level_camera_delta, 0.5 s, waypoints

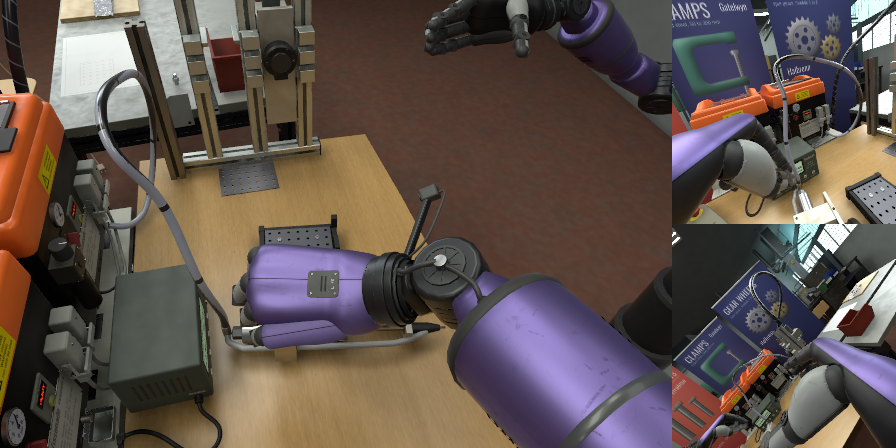R 328 469 989, -45 9 -89, -89 0 45, 168, tips 26 -18 216, 37 182 218, 7 183 219, -22 184 213, -49 181 180. L -81 636 425, -30 87 39, 95 29 10, 0, tips 26 -71 218, 28 -95 220, 11 -76 130, -17 -70 115, -37 -69 104. Camera 863, 3 74 67, 100 -3 0

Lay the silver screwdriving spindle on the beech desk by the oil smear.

R500500500500500500500t500500500m500500500r500500500 L570576486501503478500t503467487i506532486m500501488r500499490l501498491
